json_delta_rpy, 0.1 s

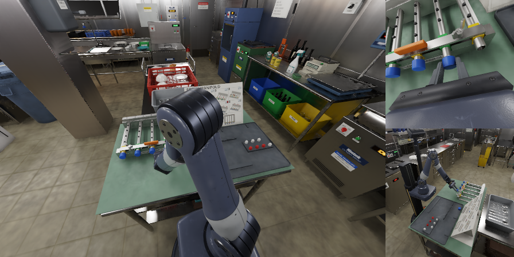R 484 185 54, 76 0 -65, 0 -100 0, 31. Base. Camera 21 136 656, 70 -16 -69, -22 -98 0

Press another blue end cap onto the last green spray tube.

{"arm": {"position": {"x": 2.4, "y": -0.1, "z": -0.3}, "grip": 0.00}}
